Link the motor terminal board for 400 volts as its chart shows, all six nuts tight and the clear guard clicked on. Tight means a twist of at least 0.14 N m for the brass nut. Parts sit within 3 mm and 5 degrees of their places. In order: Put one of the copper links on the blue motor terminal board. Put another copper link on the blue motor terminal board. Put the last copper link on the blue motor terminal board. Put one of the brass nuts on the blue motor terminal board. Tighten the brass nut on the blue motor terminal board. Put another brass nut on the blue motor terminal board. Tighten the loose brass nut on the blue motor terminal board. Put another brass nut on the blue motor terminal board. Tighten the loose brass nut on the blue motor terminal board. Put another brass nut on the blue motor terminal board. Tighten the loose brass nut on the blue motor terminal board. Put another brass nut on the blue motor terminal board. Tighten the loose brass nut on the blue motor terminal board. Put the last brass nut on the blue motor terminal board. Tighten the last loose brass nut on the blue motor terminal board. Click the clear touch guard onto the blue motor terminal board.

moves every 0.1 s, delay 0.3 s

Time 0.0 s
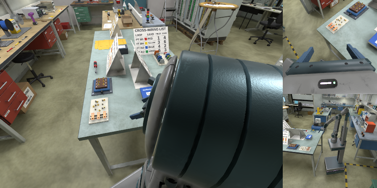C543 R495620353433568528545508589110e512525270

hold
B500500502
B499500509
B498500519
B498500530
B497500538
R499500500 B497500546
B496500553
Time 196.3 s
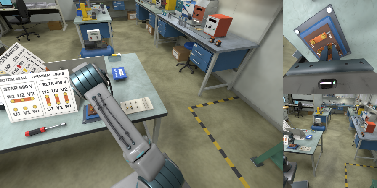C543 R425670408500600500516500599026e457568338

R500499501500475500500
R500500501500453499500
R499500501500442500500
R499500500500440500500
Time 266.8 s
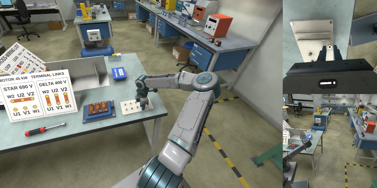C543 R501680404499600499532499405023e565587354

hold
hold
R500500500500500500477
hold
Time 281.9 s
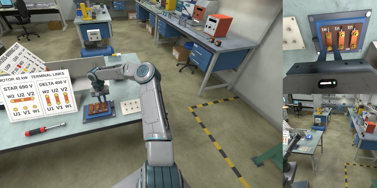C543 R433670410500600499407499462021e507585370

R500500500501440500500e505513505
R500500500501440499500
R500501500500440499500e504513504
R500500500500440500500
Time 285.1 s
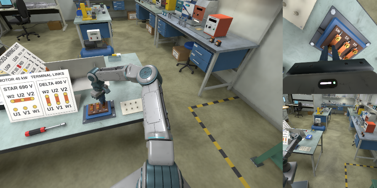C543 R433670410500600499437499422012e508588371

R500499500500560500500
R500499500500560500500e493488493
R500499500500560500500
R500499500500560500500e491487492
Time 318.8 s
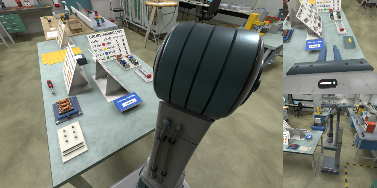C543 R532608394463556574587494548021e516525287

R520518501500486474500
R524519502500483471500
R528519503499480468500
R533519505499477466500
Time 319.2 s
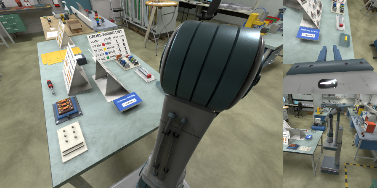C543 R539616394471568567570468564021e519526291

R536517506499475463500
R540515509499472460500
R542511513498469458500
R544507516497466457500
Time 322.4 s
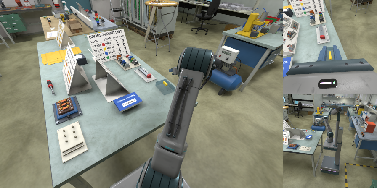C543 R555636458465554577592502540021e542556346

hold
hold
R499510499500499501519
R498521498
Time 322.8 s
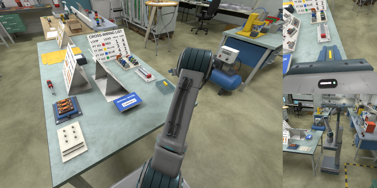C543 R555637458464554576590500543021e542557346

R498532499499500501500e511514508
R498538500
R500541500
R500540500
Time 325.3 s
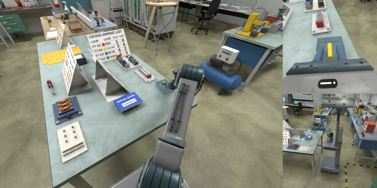C543 R549672466463554575590501543034e548580361

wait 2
R500496500
R500492500
R498484498
R494477495
R487470489
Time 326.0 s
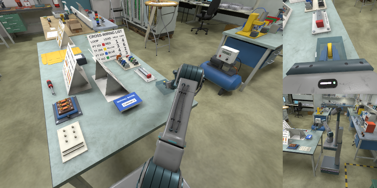C543 R549671466463554575590501543013e548580360

R480467483
R472467477
R466471472499499500500
R462477467498499499500
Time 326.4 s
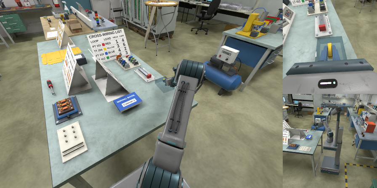C543 R547662464463554575590501543013e545572357

R461482464497499499500e483467473
R460484463496499498500
R459485464496498498500
R457486464495498498500
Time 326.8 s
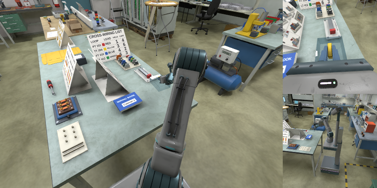C543 R533650453463555575590501543013e537556347

R457488465495499498500
R455491467495499497500
R453494469494499497500
R451496471494499497500
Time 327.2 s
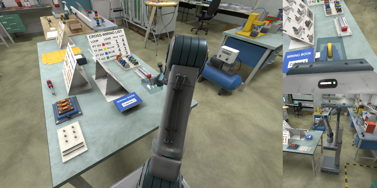C543 R515643437464561571589501545013e528543335

R451497471495499498500
R450497471496499498500
R450497471496498498500
R451497471497498498500
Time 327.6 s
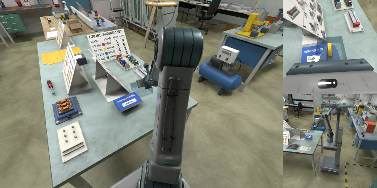C543 R496640424466568565589501546013e518536325

R452497471498499499500
R453497472
R456497474499499500500
R457498480500499500500
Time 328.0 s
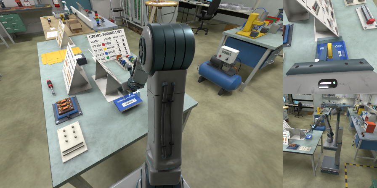C543 R474639412467572560588501548013e510532317

R459499486501499500500
R456500489502499501500
R452501490503499502500
R448502491503499502500
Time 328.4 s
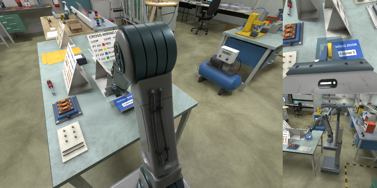C543 R455638402467573559588501548013e498531310

R446501491504499502500
R445501491505499503500
R444501490505499503500
R445502492505499503500e453521477
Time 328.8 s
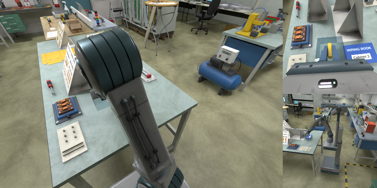C543 R435638398465570562587500549013e482533306

R446503498505499503500e455525482
R448504504505499503500e460527490
R451506512505499503500e464529499
R451508516505499503500e467531505
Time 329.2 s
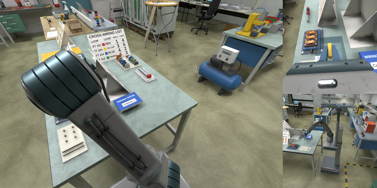C543 R412639395462565566586500550013e463541298

R452509519504499503500e470533510
R452510520503499502500
R455511520502499501500
R459513519501499501500
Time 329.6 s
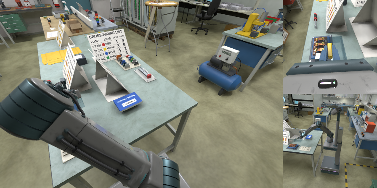C543 R387642400458557571586499552013e444557298

R469518515
R481521511
R491521506
R497519503
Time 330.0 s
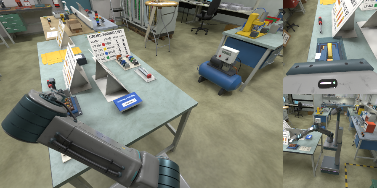C543 R370647408456555571585499553013e437568303

R500514501
R501509501
hold
hold
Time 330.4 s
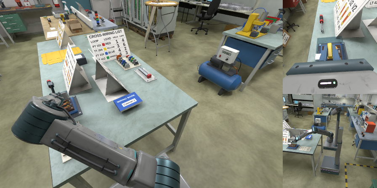C543 R364656411456555571585500553013e432577306

hold
R500500499
R500500500
R500501501
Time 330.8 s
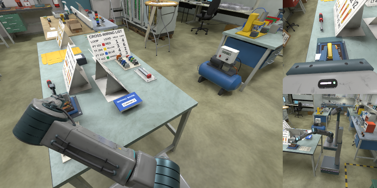C543 R364658411456555571585500553013e431579306

R501502501
R500504501
R500506501
R500508501
R501509501
R500510500
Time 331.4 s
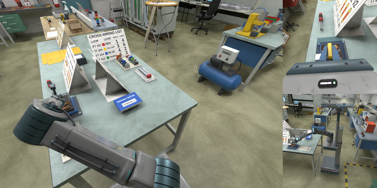C543 R365659411456555571585500553013e431580307

R500509500
R500507500
R500506500
hold
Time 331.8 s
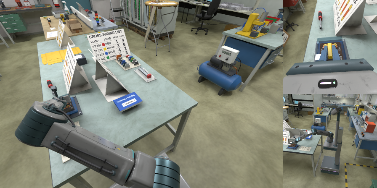C543 R365663412456555571585500553013e429583307

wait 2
R500504500
R500502500
R500500500
R500499500
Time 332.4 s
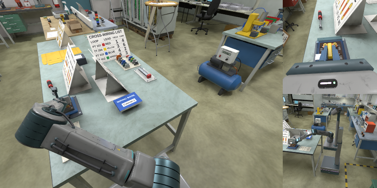C543 R364664412456554572585500552013e428584307

R500498500
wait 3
R500498500500500500522
hold
hold
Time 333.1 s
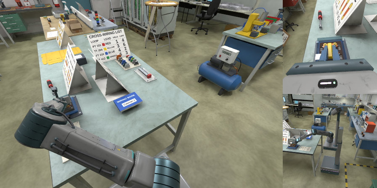C543 R365664412456555571585500553013e429583307

hold
R501500498
R503496496
R505489493
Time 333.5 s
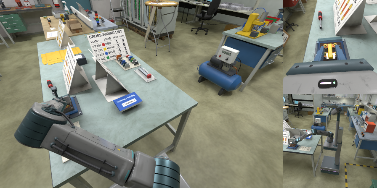C543 R365663412456554572585500553035e429583307

R508481489
R509471485
R510462484
R511457484
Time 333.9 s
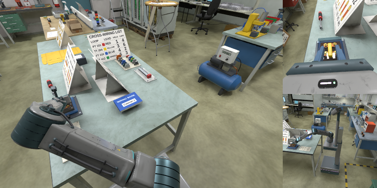C543 R367659409456554571585500553035e431578303

R511457485
R508463487
R506474491
R503486495
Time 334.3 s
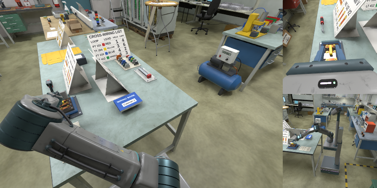C543 R370644403456554571585500553035e435567298

hold
R500499500
hold
hold
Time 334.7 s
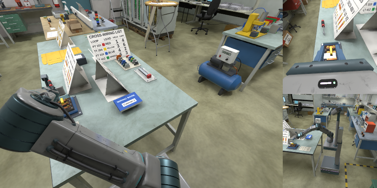C543 R372634399456555571585500553035e441559294

hold
hold
hold
hold
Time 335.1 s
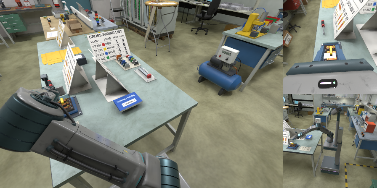C543 R372634399456555571585500553035e442558294

hold
hold
hold
hold
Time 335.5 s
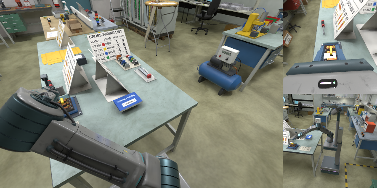C543 R372634399456555571585500553035e441558294

done
